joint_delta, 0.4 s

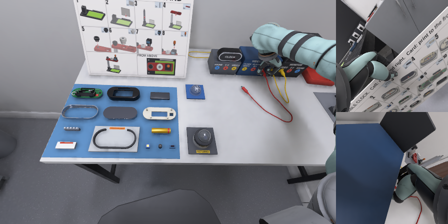R joints 77 74 -78 64 103 -113 155, 539 -571 831, -2 0 -100, -33 -95 1, 2, tips 13 28 90, 16 47 91, 5 38 53. L joints -62 12 52 105 60 -49 48, -127 631 732, -1 -1 -100, -1 -100 1, 0, tips 12 -38 103, 17 -48 105, 3 -47 105. Torso joints 172. Base. Head -14 46. Camera 179 -20 1273, 50 -17 -85, -24 -97 5

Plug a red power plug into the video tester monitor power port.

R505476503458492504479498t504514492i503487491m500500500 L500500501503499498503500t502476486i500519490m501508496 B500500500
